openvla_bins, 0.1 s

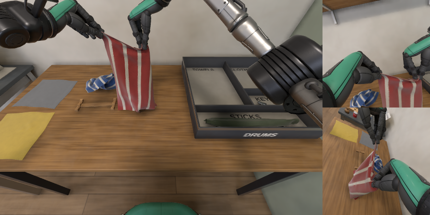R -66 -215 446, -4 71 71, -92 -30 26, 0, tips 13 40 126, 17 52 126, 2 49 127, -12 47 122, -28 49 109. L -195 -234 403, 45 7 89, 17 97 -17, 0, tips 15 -41 126, 23 -50 126, 4 -49 127, -13 -46 122, -28 -49 109. Base. Head 0 43. Camera 534, 0 -67 -74

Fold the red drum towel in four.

128 128 127 128 129 128 0 128 128 128 128 128 128 128 128 128 128 128 128 128 128 128 131 125 124 124 121 132 0 128 128 128 128 128 128 128 128 128 128 128 128 128 128 128 128 128 128 128 128
